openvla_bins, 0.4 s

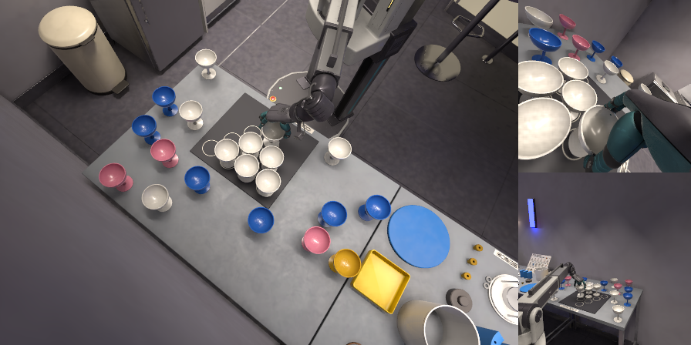R 54 -154 963, -7 36 93, -89 -43 10, 83, tips 15 -1 122, 24 98 121, 6 95 123, -8 29 64, -17 31 57. Base. Camera 981, 5 -34 -94

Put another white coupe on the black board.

128 129 130 128 128 128 185 128 128 128 128 128 128 128 128 128 128 128 128 128 128 128 128 128 128
